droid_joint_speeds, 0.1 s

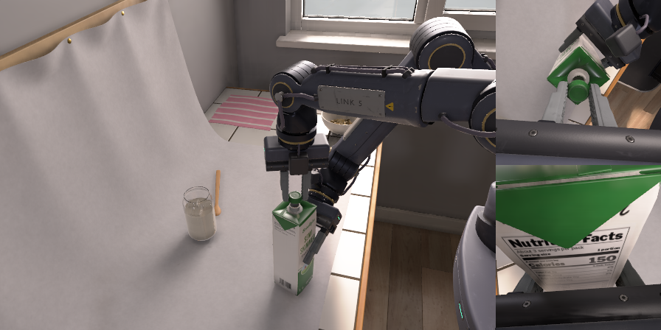R joints -29 53 -29 105 100 50 36, 521 42 106, 30 79 -53, 93 -35 0, 67. L joints -38 41 -19 69 -6 80 134, 519 40 264, 0 0 -100, -94 -34 0, 26. Torso joints 506. Camera 393 630 769, 28 -76 -58, -95 -31 -5

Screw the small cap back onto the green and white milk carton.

[0.00, 0.00, 0.00, 0.00, 0.00, 0.00, 0.00, 0.50, 0.01, 0.07, 0.01, -0.04, 0.01, -0.03, 0.01, 0.88, 0.000]
